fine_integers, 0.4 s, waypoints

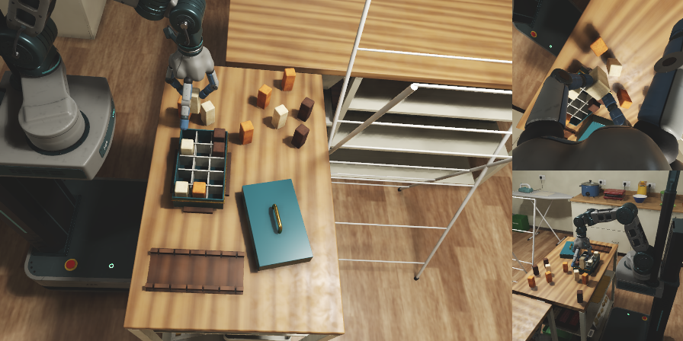R 402 114 172, 0 1 -100, 100 -10 0, 29, tips 0 -24 157, 127 0 135, 0 24 157, -126 0 136. Base. Camera 492 -594 1011, 9 49 -87, 100 0 10
40224,11411,17184,-23243,-21079,-68,2937,0,-2430,15712,12674,0,13536,0,2407,15735,-12614,0,13594,0,0,0

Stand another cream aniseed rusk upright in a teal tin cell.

38732,5044,16814,-22350,-21984,73,1438,0,-2126,15574,12688,0,13520,0,1914,15542,-12622,0,13586,-8,0,1
